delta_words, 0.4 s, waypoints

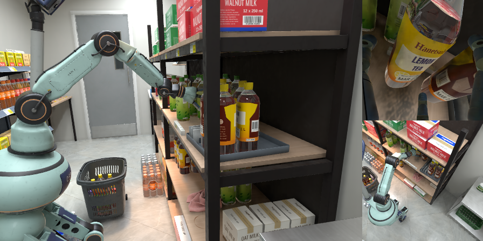R 146 192 1239, 93 31 18, 19 0 -98, 142, tips 0 -82 147, 71 41 147, -71 41 147. Base. Camera 1204, -1 24 97, 100 4 0

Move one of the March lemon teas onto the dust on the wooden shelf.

R right 49 away 9 tipaway 0t500500500i500500500m500500500 B500500500
